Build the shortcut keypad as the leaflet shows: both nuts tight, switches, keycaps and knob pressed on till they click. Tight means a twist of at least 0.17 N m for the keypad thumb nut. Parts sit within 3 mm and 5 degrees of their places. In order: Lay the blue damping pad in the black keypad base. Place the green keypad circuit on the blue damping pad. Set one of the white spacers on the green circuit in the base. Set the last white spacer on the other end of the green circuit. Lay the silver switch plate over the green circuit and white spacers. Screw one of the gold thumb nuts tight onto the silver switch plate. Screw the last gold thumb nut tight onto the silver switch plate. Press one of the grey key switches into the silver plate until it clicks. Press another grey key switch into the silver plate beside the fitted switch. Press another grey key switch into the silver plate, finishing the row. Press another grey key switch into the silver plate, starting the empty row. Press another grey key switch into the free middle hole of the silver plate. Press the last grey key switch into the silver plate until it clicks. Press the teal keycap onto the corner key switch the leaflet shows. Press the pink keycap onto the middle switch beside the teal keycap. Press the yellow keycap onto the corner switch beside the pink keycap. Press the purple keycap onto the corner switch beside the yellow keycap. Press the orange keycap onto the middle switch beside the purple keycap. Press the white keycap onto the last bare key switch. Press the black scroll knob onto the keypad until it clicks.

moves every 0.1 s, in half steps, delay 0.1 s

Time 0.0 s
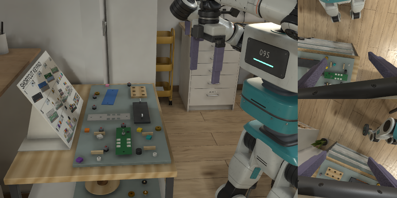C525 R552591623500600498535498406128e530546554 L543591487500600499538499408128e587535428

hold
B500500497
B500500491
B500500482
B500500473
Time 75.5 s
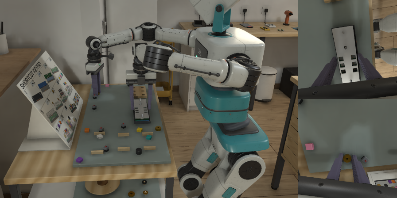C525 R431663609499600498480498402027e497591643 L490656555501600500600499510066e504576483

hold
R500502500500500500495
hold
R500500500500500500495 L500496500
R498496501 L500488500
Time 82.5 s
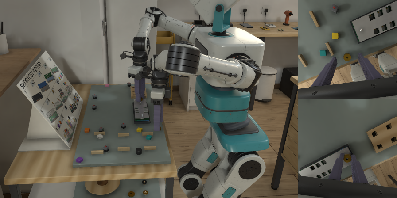C525 R487655574502600501563498578022e502572647 L508658521501600501516499599066e520568450

R500502500500610500500e504482492
R500502500500568500500
hold
hold
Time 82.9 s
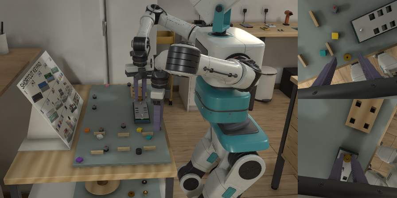C525 R486655574502600499597498525022e503569646 L508658521501600501516499599066e520568450

hold
R500502500500500500514
R500502500500500500509
hold
hold
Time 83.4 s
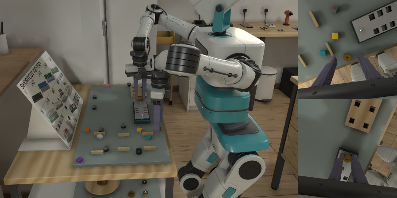C525 R486655574502600499597498524028e503569646 L508658521501600501516499599066e520568450

hold
hold
R502498499500494500500
R502494499500484500500
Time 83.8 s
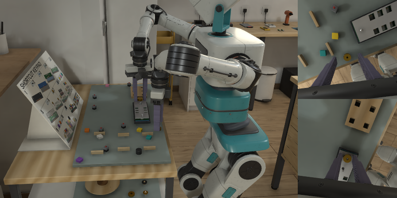C525 R487655574502600499597498525031e503569646 L508658521501600501516499599066e520568450

R500492500500458500500
R498496501500418500500
R498500501500392500500
R500500500500384500500
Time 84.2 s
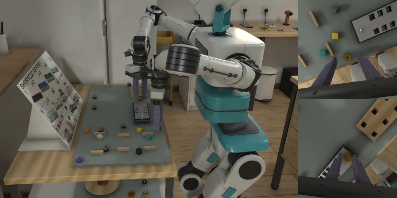C525 R487654574502600500576498565031e502570646 L508658521501600501516499599066e520568450

R500500500500382500500e497508499
R500500500500382500500
R500500500500382500500
R500500500500384500500
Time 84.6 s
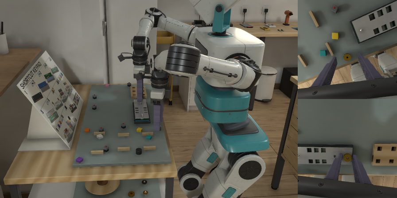C525 R488654574501600502495498600031e502573647 L508658521501600501516499599066e520568450

R498500501498384501500
R500500500498382501500e499510504
R500500500500382500500
R499500498500384500500
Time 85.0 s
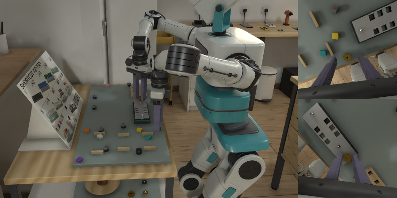C525 R489654574499600502419498558031e501577648 L508658521501600501516499599066e520568450

R500502500500384500500
R500500500500382500500e500504500
R500500500500382500500
R500500500500384500500
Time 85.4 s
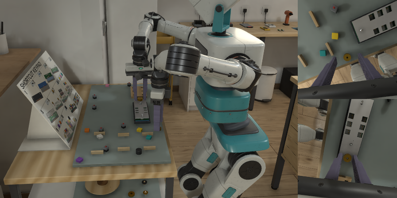C525 R488654575498600500404498473031e501579648 L508658521501600501516499599066e520568450

R501502502500384500500
R500500500500382500500e498508501
R500500500500382500500
R500500500500382500500
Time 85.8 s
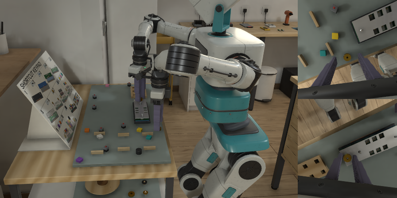C525 R488654576498600498451498413031e500581649 L508658521501600501516499599066e520568450

R500500500500384500500e499504498
R500500500500384500500
R500500500500382500500
R500500500500382500500
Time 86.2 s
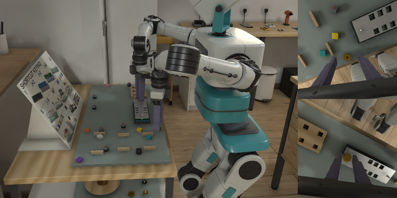C525 R487654576501600497548498412031e500583649 L508658521501600501516499599066e520568450

R498500501501410502500
R500500500501458502500
R500500500500490500500
hold
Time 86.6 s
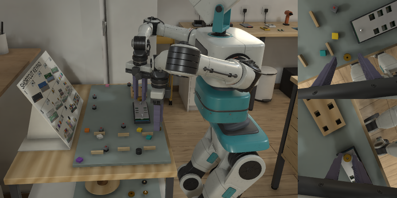C525 R486654575501600498586498449031e500585649 L508658521501600501516499599066e520568450

hold
R500500500500500500495
hold
hold
R500500500500500500495
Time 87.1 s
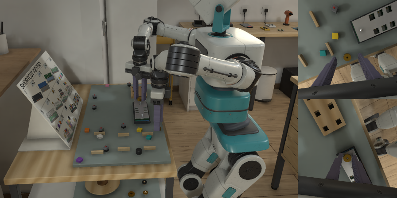C525 R486654575501600498586498449026e500585649 L508658521501600501516499599066e520568450

hold
R500500500500500500495
hold
R500500500500500500495
R500500500500506500500e500494500
R500500500500516500500e501494502
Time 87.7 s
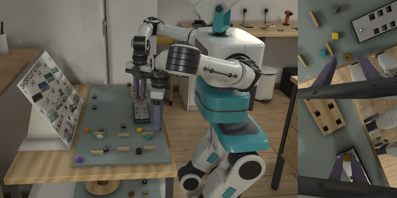C525 R486654575501600498586498449022e500585649 L508658521501600501516499599066e520568450

R500500500500542500500
R500500500500582500500
R500500500500608500500e502488499
R500500500500616500500
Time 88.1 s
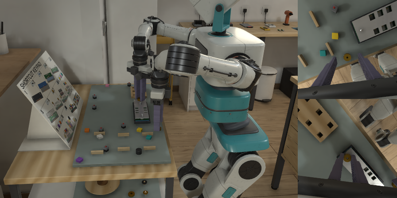C525 R487654575501600498563498422022e500584649 L508658521501600501516499599066e520568450

R500500500500618500500
R500500500500618500500
R500500500500618500500e501488497
R500500500500618500500
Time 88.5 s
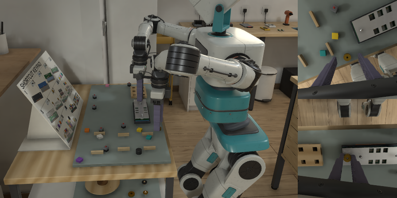C525 R488654576498600498478498402022e500582649 L508658521501600501516499599066e520568450

R500500500500616500500
R500500500500616500500e502488499
R500500500500618500500
R500500500500618500500
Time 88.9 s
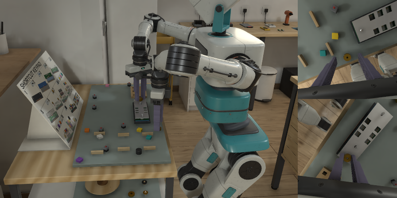C525 R488654575498600500410498456022e501580648 L508658521501600501516499599066e520568450

R500500500500618500500
R500500500500618500500e502486499
R500500500500616500500
R500500500500616500504
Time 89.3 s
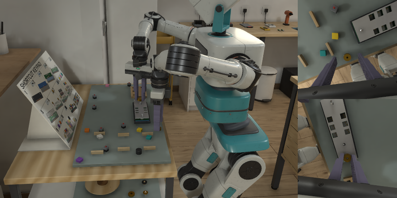C525 R489654574499600502410498544022e501578648 L508658521501600501516499599066e520568450

R500500500500618500500e504486499
R500500500500618500500
R500500500500618500500
R500502500500618500500
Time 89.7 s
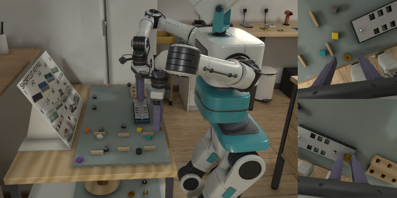C525 R488654574501600502478498598022e501575647 L508658521501600501516499599066e520568450

R500502500500616500500e503482497
R500500500500616500500
R500500500500618500500
R500500500500618500500
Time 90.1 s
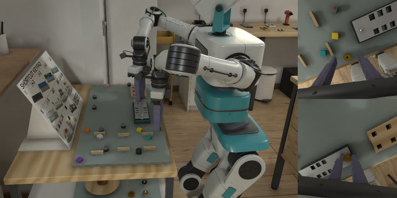C525 R487654574502600501563498578022e502572647 L508658521501600501516499599066e520568450

R500500500500590500500
R500500500502542499500
hold
hold
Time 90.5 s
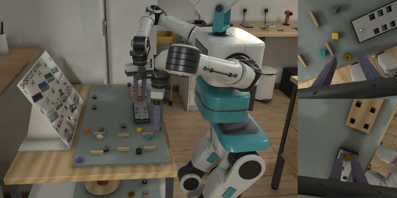C525 R486654574502600500597498525022e502570646 L508658521501600501516499599066e520568450

R500500500500500500515
R500500500500500500509
hold
hold
hold
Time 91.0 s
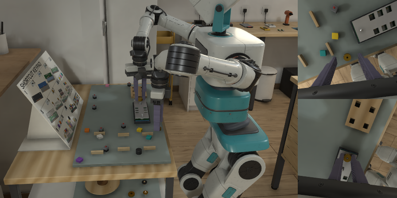C525 R486654574502600500597498525028e502570646 L508658521501600501516499599066e520568450

hold
hold
R500500500500490500500
R500500500500474500500
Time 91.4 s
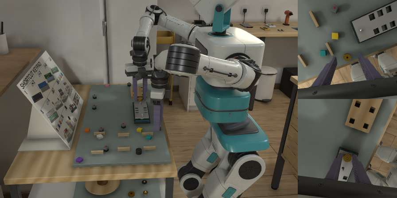C525 R486654574502600500596498526031e502570646 L508658521501600501516499599066e520568450

R500500500500438500500e501502502
R500500500500402500500
R500500500500386500500
R500500500500384500500
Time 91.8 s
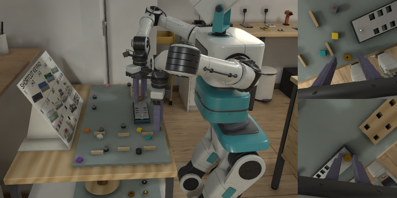C525 R487654574502600501568498574031e502571646 L508658521501600501516499599066e520568450

R498500501500382500500e498512505
R500500500500382500500
R500500500500384500500
R500502500500384500500
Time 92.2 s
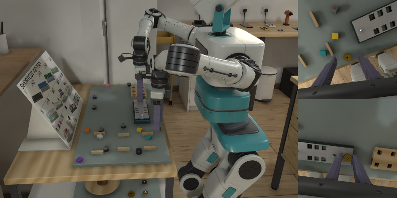C525 R488654574500600503484498599031e501574647 L508658521501600501516499599066e520568450

R500500500499382498500e499508504
R500500500499382498500
R500500500500384500500
R500500500500384500500
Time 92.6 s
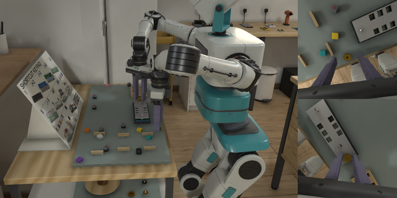C525 R489654574499600502413498549031e501577648 L508658521501600501516499599066e520568450

R500500500500382500500e499508503
R500502500500382500500
R500502500500382500500
R500500500500384500500e500506500
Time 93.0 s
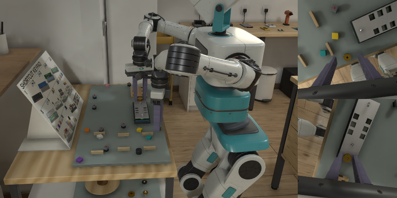C525 R488654575498600500407498462031e500580648 L508658521501600501516499599066e520568450

R500500500500384500500
R500498500500382500500
R500500500500382500500
R500500500500382500500e499508503
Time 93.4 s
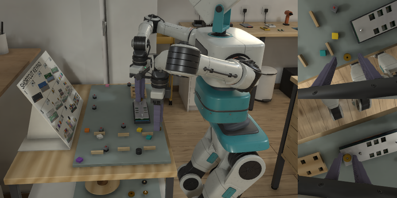C525 R487654576498600498472498404031e500582649 L508658521501600501516499599066e520568450

R500500500500384500500
R500500500500384500500
R500500500502382499500e497506499
R500500500502390499500
